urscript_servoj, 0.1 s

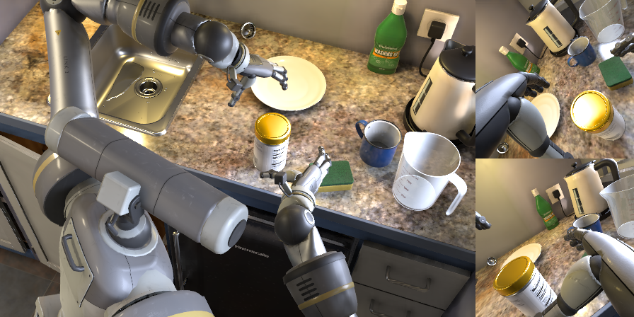R joints 94 34 -68 128 -147 51 -58, 590 103 137, -3 92 -40, 100 3 -1, 81, tips 13 -31 89, 18 110 90, 3 111 91, -11 111 88, -26 105 70. L joints 11 121 40 127 94 -65 59, 577 234 215, 0 0 -100, -100 0 0, 81, tips 13 22 96, 17 -101 97, 3 -103 97, -10 -103 95, -24 -98 78. Torso joints 146. Camera 137 -519 1137, 28 54 -80, 90 -44 2
servoj([1.6419, 0.5947, -1.1865, 2.2363, -2.5663, 0.8896, -1.0190]) # right
rq_move(0) # right
set_thumb([0.013, -0.031, 0.089]) # right
set_index([0.018, 0.110, 0.090]) # right
set_middle([0.003, 0.111, 0.091]) # right
set_ring([-0.011, 0.111, 0.088]) # right
set_little([-0.026, 0.105, 0.070]) # right
servoj([0.1951, 2.1110, 0.7014, 2.2086, 1.6431, -1.1422, 1.0254]) # left
rq_move(0) # left
set_thumb([0.013, 0.022, 0.096]) # left
set_index([0.017, -0.101, 0.097]) # left
set_middle([0.003, -0.103, 0.097]) # left
set_ring([-0.010, -0.103, 0.095]) # left
set_little([-0.024, -0.098, 0.078]) # left
set_torso([0.146])

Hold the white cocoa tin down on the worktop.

servoj([1.5331, 0.5618, -1.1713, 2.1929, -2.7115, 0.7739, -0.9579]) # right
set_thumb([0.013, -0.032, 0.089]) # right
set_middle([0.003, 0.111, 0.090]) # right
set_little([-0.026, 0.105, 0.069]) # right
servoj([0.1555, 2.1458, 0.7040, 2.1982, 1.6204, -1.1056, 1.0560]) # left
set_thumb([0.013, 0.020, 0.097]) # left
set_index([0.017, -0.099, 0.098]) # left
set_middle([0.003, -0.102, 0.098]) # left
set_ring([-0.010, -0.101, 0.095]) # left
set_little([-0.024, -0.097, 0.078]) # left
